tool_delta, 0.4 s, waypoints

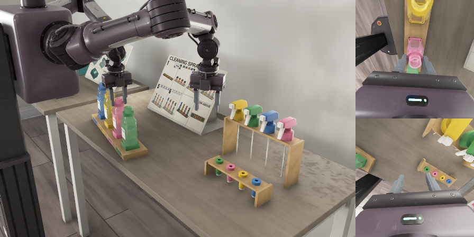R 99 442 1114, 0 100 0, 95 0 -30, 58. L -244 502 1332, 0 100 0, 88 0 47, 42. Base. Camera 679, 0 40 92, 100 0 0

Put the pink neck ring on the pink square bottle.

R500500500500500500492 L500500500500500500514 B500500500
